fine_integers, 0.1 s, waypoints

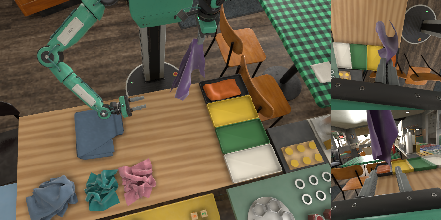R 495 -189 202, 0 100 9, 100 0 0, 40. L 494 59 621, 0 -1 -100, -99 10 0, 2. Base. Camera 1034 -239 1293, -39 13 -91, 25 97 3
49525,-18918,20205,-11423,-11459,-12541,3997,49356,5941,62090,21001,-23327,121,205,0,0,0

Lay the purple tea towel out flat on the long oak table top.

49567,-18963,20192,-11556,-11518,-12495,3997,49303,5847,62075,19020,-24981,60,311,0,-12,4
